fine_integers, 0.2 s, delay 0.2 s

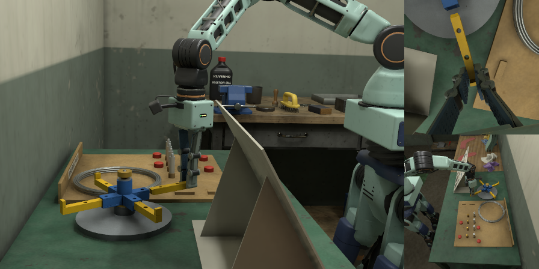R 543 99 923, 0 0 -100, 50 -87 0, 13. Base. Camera 640 1147 1249, -12 -97 -21, -99 11 4
54314,9910,92292,30352,8086,-29,1309,0,0,0

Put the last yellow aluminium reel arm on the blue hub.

55015,10304,92277,30357,8090,-17,683,-15,-11,-3
